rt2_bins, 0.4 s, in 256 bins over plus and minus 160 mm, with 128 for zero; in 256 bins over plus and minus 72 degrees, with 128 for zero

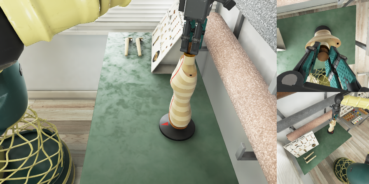R 732 -438 364, -1 1 -100, -73 -68 0, 25. Base. Camera 374 -929 698, 28 70 -66, 93 -36 1

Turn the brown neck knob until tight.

0 127 128 128 128 128 67 255 128 128 128
